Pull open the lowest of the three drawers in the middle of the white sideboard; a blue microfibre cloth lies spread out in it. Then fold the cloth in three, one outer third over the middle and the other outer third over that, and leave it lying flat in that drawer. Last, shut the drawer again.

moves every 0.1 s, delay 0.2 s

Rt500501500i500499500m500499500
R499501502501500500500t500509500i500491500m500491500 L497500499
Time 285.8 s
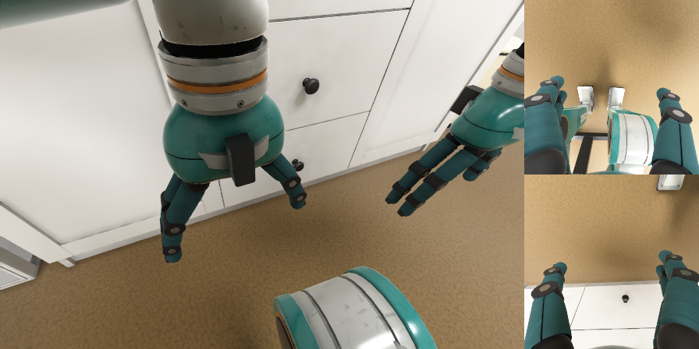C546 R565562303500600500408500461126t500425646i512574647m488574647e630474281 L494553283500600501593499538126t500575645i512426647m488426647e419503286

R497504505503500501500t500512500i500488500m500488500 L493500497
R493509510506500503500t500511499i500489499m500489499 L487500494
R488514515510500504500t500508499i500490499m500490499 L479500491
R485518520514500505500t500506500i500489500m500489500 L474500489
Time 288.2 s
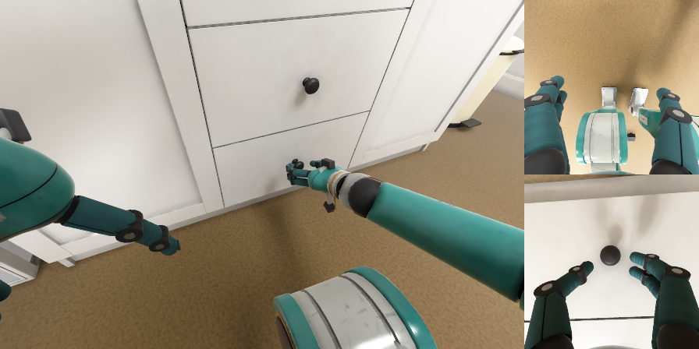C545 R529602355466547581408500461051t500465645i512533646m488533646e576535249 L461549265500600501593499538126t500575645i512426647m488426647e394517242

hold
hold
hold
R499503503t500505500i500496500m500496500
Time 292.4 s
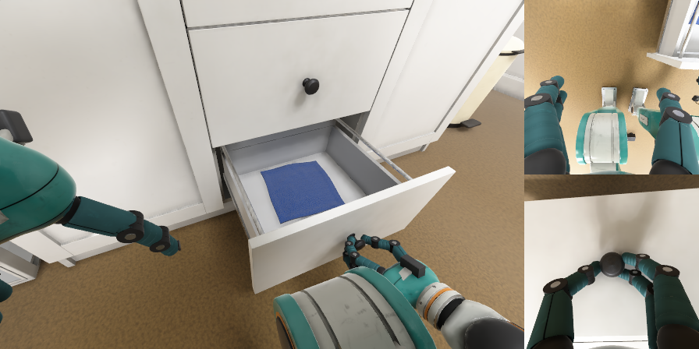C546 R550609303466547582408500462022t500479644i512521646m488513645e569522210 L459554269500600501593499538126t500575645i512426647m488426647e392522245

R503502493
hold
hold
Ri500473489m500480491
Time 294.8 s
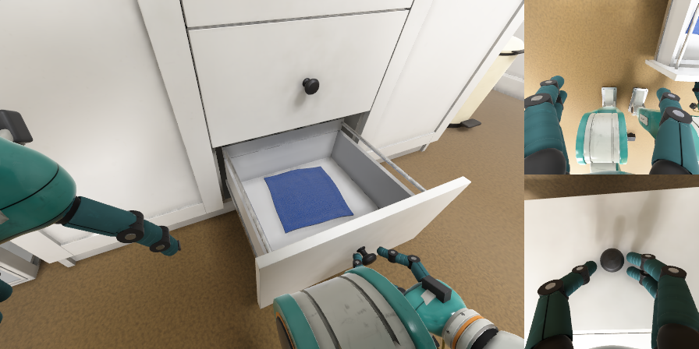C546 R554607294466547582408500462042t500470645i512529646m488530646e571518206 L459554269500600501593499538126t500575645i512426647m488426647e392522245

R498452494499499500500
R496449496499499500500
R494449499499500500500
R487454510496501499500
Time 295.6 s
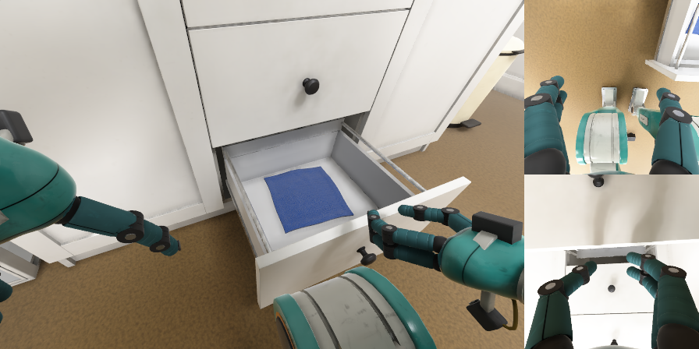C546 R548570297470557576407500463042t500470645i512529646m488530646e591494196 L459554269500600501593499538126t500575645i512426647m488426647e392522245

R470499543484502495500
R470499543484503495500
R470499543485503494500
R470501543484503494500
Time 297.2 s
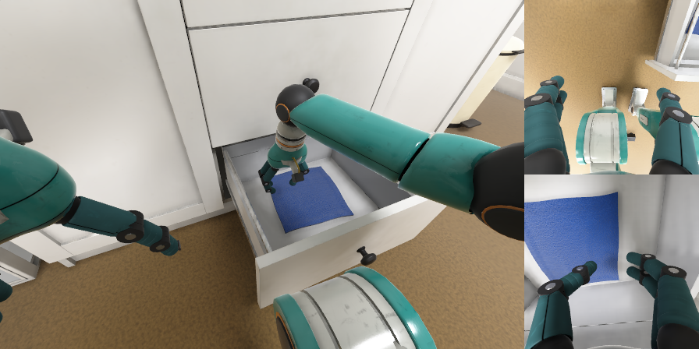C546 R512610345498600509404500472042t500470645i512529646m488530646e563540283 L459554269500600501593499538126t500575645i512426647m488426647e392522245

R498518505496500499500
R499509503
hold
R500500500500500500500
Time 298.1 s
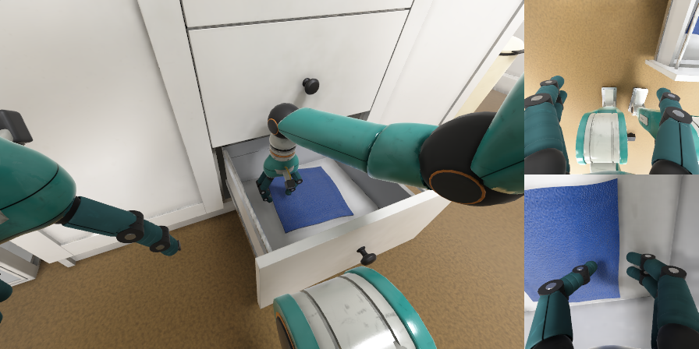C546 R511621347500600500404500472042t500470645i512529646m488530646e554538291 L459554269500600501593499538126t500575645i512426647m488426647e392522245

R498504502500499500500t500503500i500496500m500496500
R499505501t500504499
R499506500t500501500i500499500
R499505501t500504499i500498500m500497500
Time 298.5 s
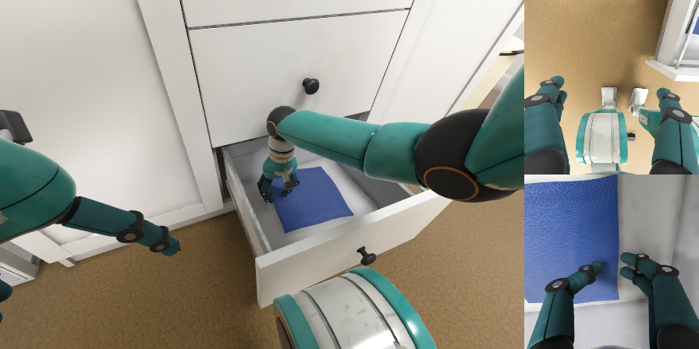C546 R510623348500600500404500471023t500480645i512520646m488519646e553538292 L459554269500600501593499538126t500575645i512426647m488426647e392522245

R500505501t500500501i500499500m500500501
R500505500t500503499i500497499m500498499
R500505499t500498500i500499500m500500501
R500505500m500499500
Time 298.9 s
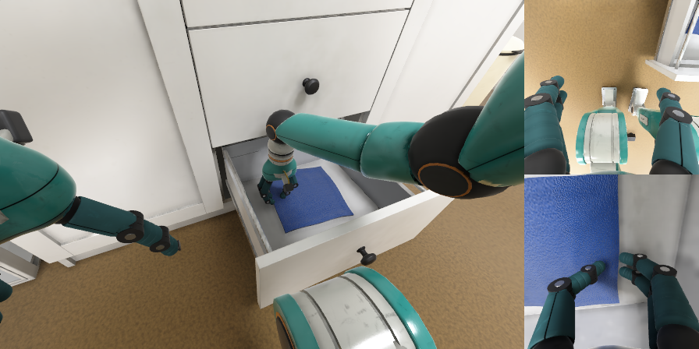C546 R510626348500600500404500471019t500482645i512518646m488518647e551538293 L459554269500600501593499538126t500575645i512426647m488426647e392522245

R500506500t500498501i500501501m500500501
R500506500
R500500500
hold
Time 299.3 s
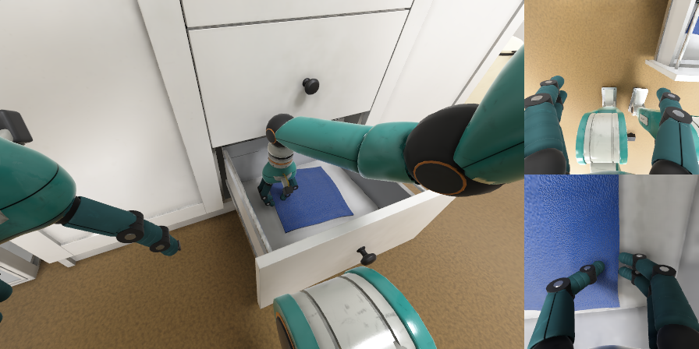C546 R510628348500600500404500471019t500481645i512518646m488518647e550537294 L459554269500600501593499538126t500575645i512426647m488426647e392522245

hold
hold
Rt500499501
hold
hold
R500502499t500498500
R500503499
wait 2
Rt500501501i500496500m500497500
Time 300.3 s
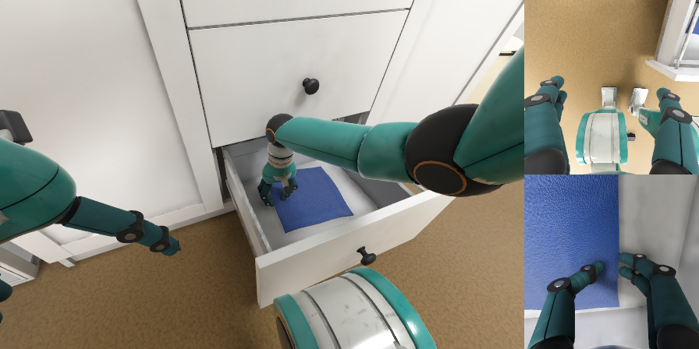C546 R510628348500600500404500471020t500481645i512518647m488518647e550537294 L459554269500600501593499538126t500575645i512426647m488426647e392522245

Rt500515498i500484496m500485496
hold
R500503499
hold
hold
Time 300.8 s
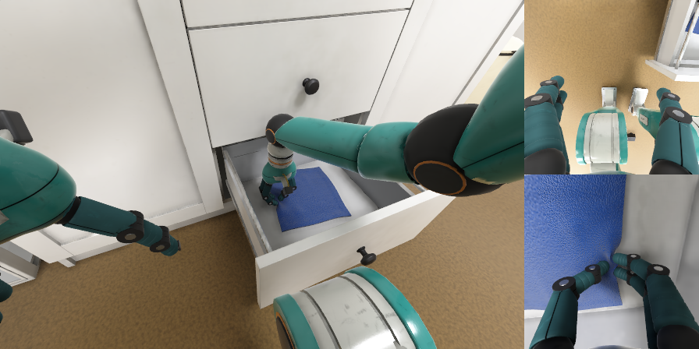C546 R510628348500600500404500471000t500491644i512507645m488508645e550537294 L459554269500600501593499538126t500575645i512426647m488426647e392522245

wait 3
R501498500500499501500
R503493500501499503500
R506485501502500505500
R509479502503500506500
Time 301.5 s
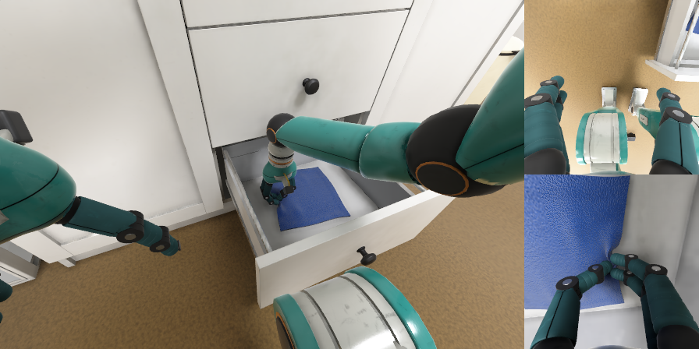C546 R510627348500600500405500470000t500492644i512507645m488505644e551537294 L459554269500600501593499538126t500575645i512426647m488426647e392522245

R514479503503500508500
R518484504501499510500
R523490506500499512500
R526496507499499513500
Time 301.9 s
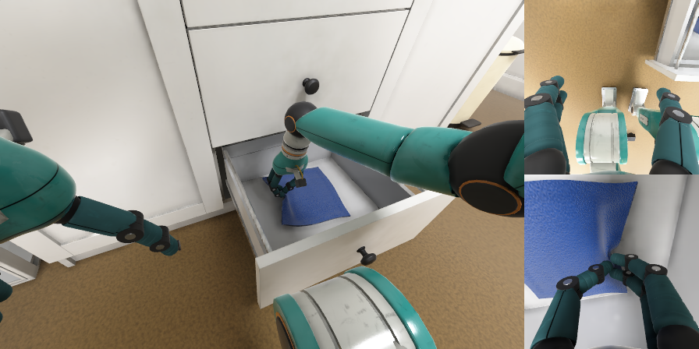C546 R514620349491599504405492470000t500493644i512507645m488504644e560539289 L459554269501600501593499538126t500575645i512426647m488426647e392522245

R526502506497499513500
R523507507497499512500
R519512506496499509500
R514515504495499506500
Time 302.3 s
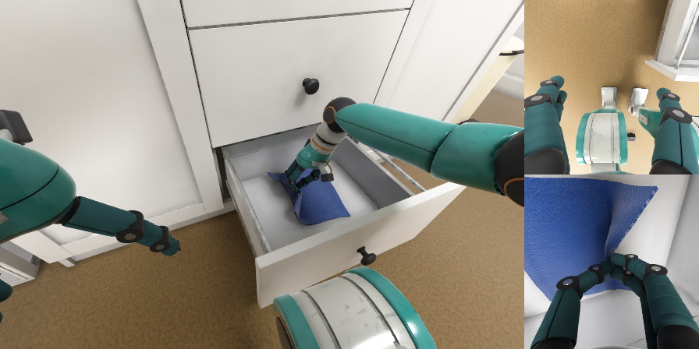C546 R524617351473596502408474469000t500493644i512507645m488504644e571537287 L459554269501600501593499538126t500575645i512426647m488426647e392522245

R509514503495500503500
R505510502497500501500
R503505501
R501502500499500500500
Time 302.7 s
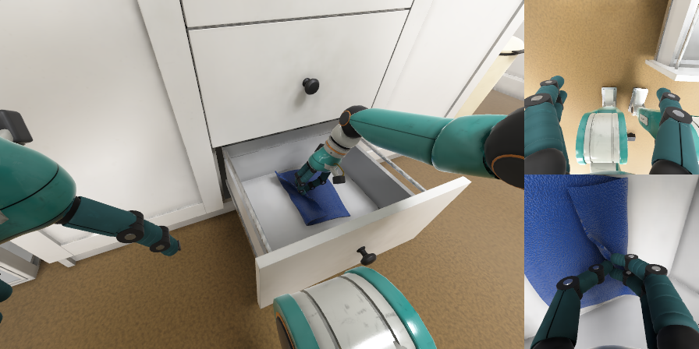C546 R530624353463593494412463471000t500493644i512507645m488504644e571535293 L459554269500600501593499538126t500575645i512426647m488426647e392522245

hold
R500500500500500500500
hold
hold
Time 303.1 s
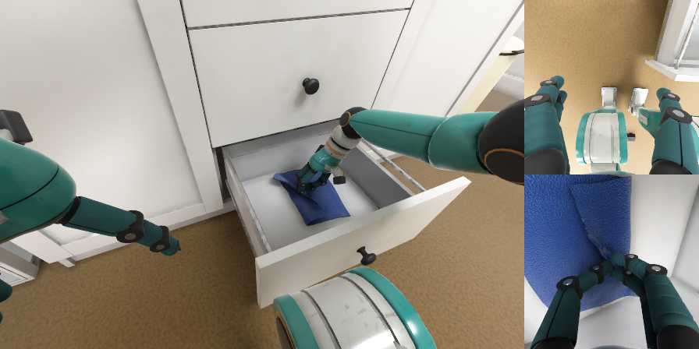C546 R531624353463593493412463471000t500493644i512507645m488504644e570535294 L459554269501600501593499538126t500575645i512426647m488426647e392522245

hold
hold
hold
hold
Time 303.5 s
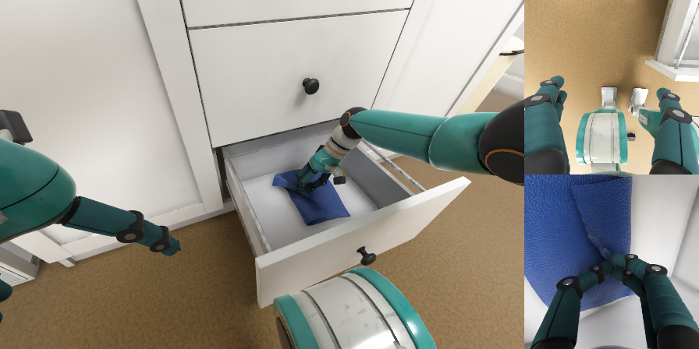C546 R531624353463593494412463471000t500493644i512507645m488504644e570535294 L459554269500600501593499538126t500575645i512426647m488426647e392522245

R498499499501500499500
R494498499501500497500
R489496497502500493500
R484495496502501490500
R481497494503501488500
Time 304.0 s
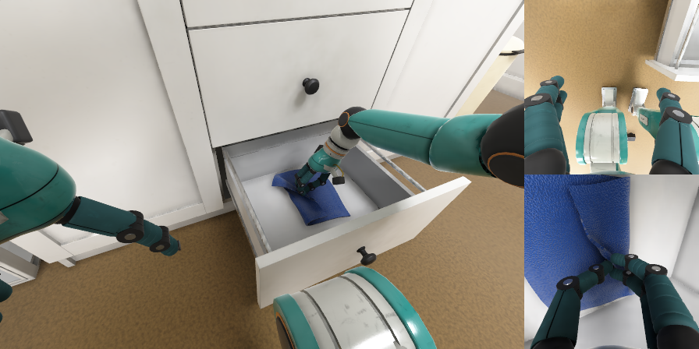C546 R530624353465593494411465470000t500493644i512507645m488504644e570535293 L459554269500600501593499538126t500575645i512426647m488426647e392522245

R479499495503500488500
R479502495502500488500
R480505495501501489500
R481508495500501490500
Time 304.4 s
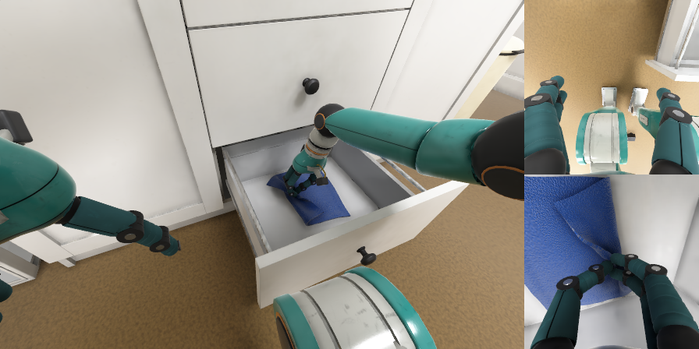C546 R524623351478598498407479470000t500493644i512507645m488504644e567537291 L459554269500600501593499538126t500575645i512426647m488426647e392522245

R483509496500500491500
R487508497500500493500
R492505498500500495500
R496503499
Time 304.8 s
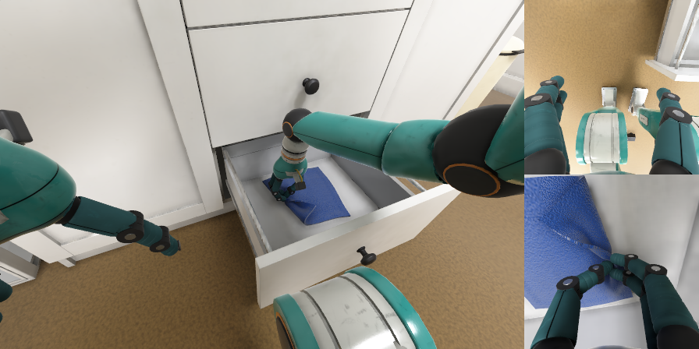C546 R515626349496600500405496470000t500493644i512506645m488504644e557537294 L459554269500600501593499538126t500575645i512426647m488426647e392522245

hold
hold
hold
R500501499
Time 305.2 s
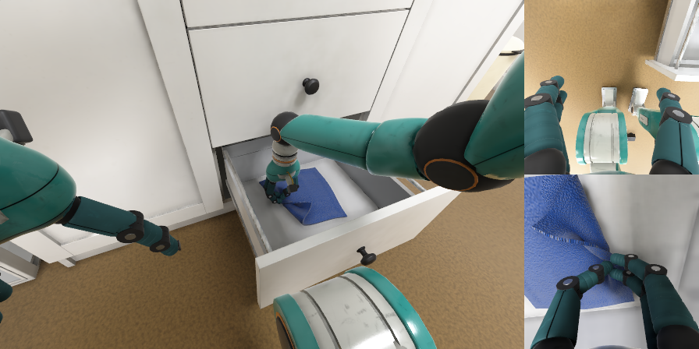C546 R513627349500600500404500470000t500493644i512506645m488504644e553537295 L459554269500600501593499538126t500575645i512426647m488426647e392522245

hold
hold
Rt500486501i500513502m500514503
R500500500t500484501i500516502
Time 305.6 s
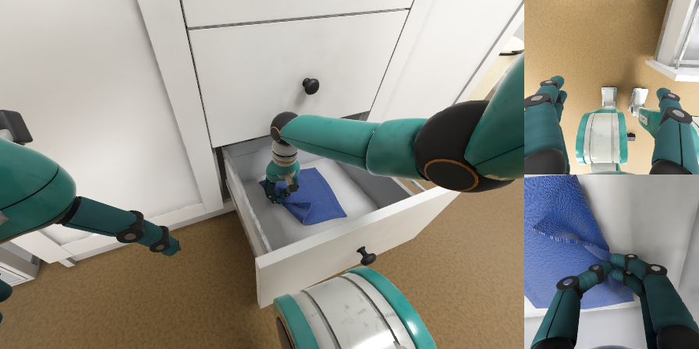C546 R513627349500600500405500470000t500493644i512506645m488504644e553537295 L459554269500600501593499538126t500575645i512426647m488426647e392522245

R500496500t500483502i500517503
R501492500t500489501i500505501
R501489500t500495500i500499500
R500489500t500505499i500495499m500497500
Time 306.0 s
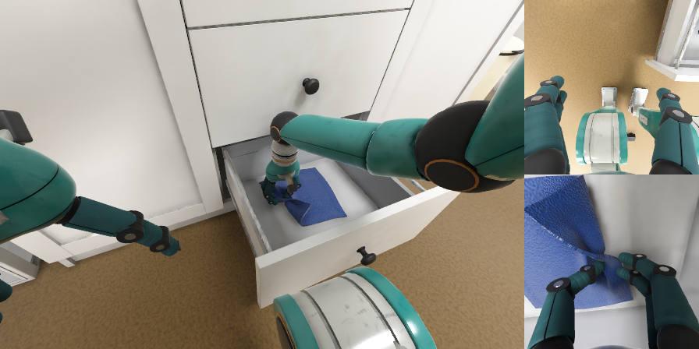C546 R512626348500600500405500470021t500479645i512520647m488516646e554537295 L459554269500600500593499538126t500575645i512426647m488426647e392522245

R500493500t500515496i500490497m500491497
Rt500504500i500499500m500501500
Rt500503499i500496499m500496499
Rt500497502i500503501m500506502
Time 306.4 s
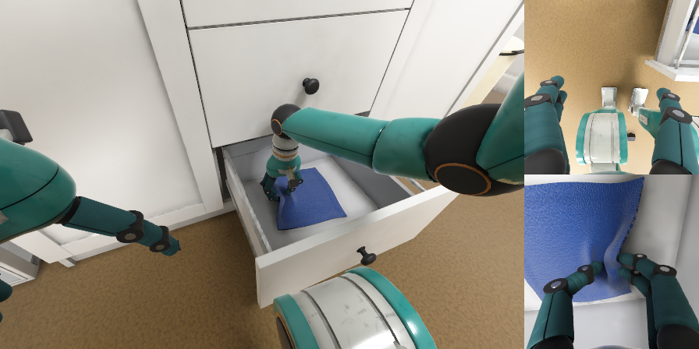C546 R513622348500600500405500470018t500481644i512517646m488514646e556537294 L459554269501600501593499538126t500575645i512426647m488426647e392522245

Rm500504501
hold
hold
hold
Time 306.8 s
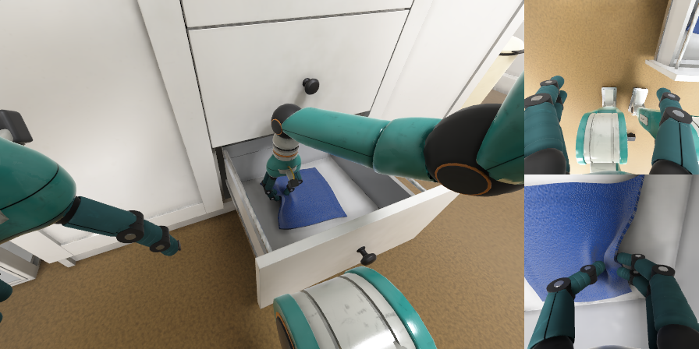C546 R513622348500600500405500470017t500482645i512516646m488516646e556537294 L459554269500600501593499538126t500575645i512426647m488426647e392522245

R497500499
R493500498501500500500e494502496
R489500497
R486500496502500500500
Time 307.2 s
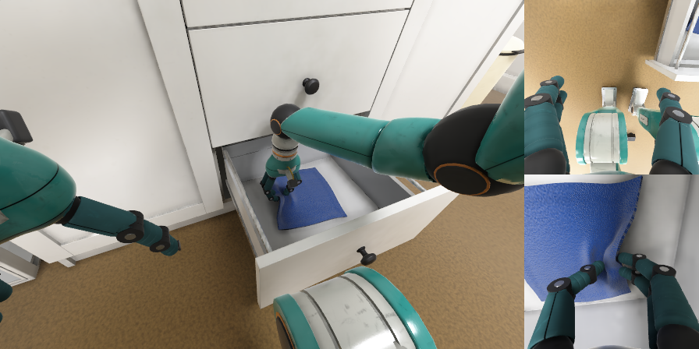C546 R512622348500600500405500470019t500481645i512517646m488518647e555537294 L459554269500600501593499538126t500575645i512426647m488426647e392522245

R487500496
R491500497501500501500
hold
hold
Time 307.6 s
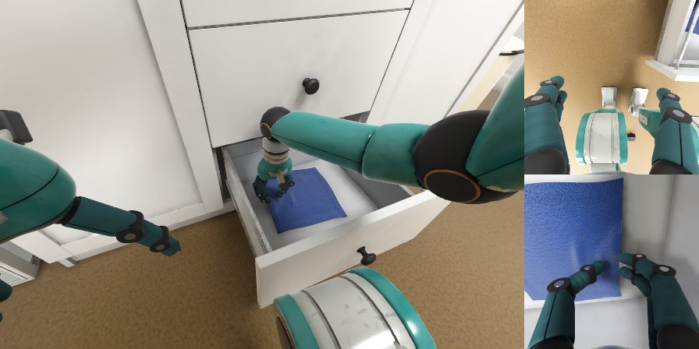C546 R507622346500600502405500470019t500481645i512517646m488518647e552538292 L459554269500600501593499538126t500575645i512426647m488426647e392522245

hold
R500501500500501500500
R499503500500502500500
R498504499499503500500
R498504499499504500500
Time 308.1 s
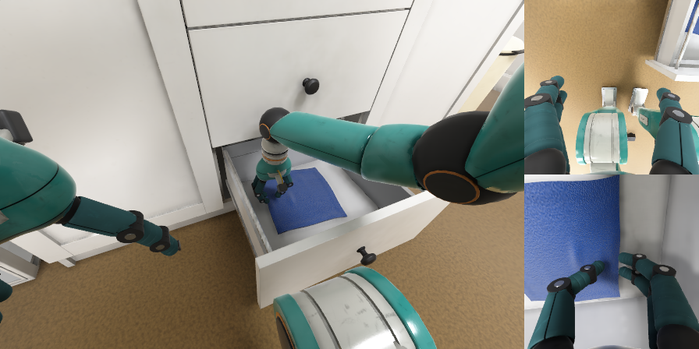C546 R506623346499600503404500471019t500481645i512517646m488518647e552538292 L459554269500600501593499538126t500575645i512426647m488426647e392522245

R498505500499505500500
R499505500499505499500
R500505499
R500504499500502500500
